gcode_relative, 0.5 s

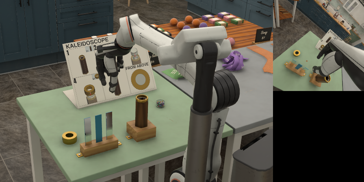R 544 -64 269, 0 0 -100, 98 -21 0, 23, tips 21 35 177, 22 97 178, 9 62 106, -14 57 94, -31 55 85. Camera -621 920 1043, 63 -62 -47, -69 -72 2

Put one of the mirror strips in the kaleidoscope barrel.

G91 G1 X2.0 Y4.9 Z-23.5 A-0.2 B0.0 C-2.2 S22.9
